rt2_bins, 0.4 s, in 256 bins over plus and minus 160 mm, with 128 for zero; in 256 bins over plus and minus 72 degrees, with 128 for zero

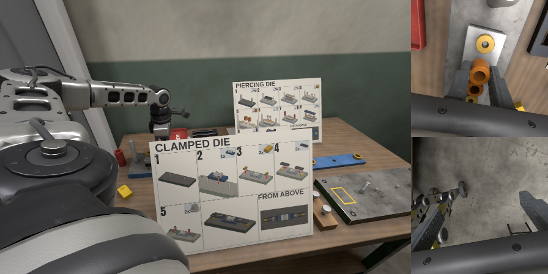R 305 -461 369, 0 0 -100, 0 -100 0, 110. L 305 577 92, 0 0 -100, -54 -84 0, 26. Base. Head 52 36. Camera 94 69 521, 50 64 -58, 79 -62 0

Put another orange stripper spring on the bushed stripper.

0 128 128 128 128 128 128 0 128 127 125 128 128 128 252 128 128 128 128 128
